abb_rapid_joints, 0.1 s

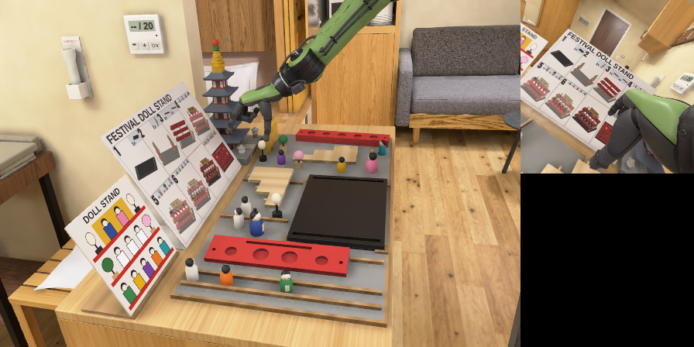R joints -37 76 81 -24 105, 376 -661 166, 22 -15 -96, 69 -67 26, 55, tips 15 -1 125, 15 95 126, 6 44 74, -10 41 65. Torso joints 933. Base. Camera 927 297 592, -46 -77 -45, -84 54 -7
MoveAbsJ [-36.9,75.6,80.6,-23.6,104.8], vmax, fine, tool0;
g_MoveTo 55.3;
Set_thumb [15.2,-0.9,125.3];
Set_index [15.5,95.2,126.3];
Set_middle [5.9,43.6,74.1];
Set_ring [-10.2,40.6,65.4];
Set_torso [933.4];
Set_base [0.0,0.0,0.0];

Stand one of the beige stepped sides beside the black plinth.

MoveAbsJ [-29.8,70.5,79.1,-33.8,108.7], vmax, fine, tool0;
g_MoveTo 59.2;
Set_thumb [15.3,-3.2,124.8];
Set_index [15.5,97.3,125.8];
Set_middle [5.9,43.9,74.8];
Set_ring [-10.2,40.7,65.9];
Set_base [0.2,0.0,0.0];
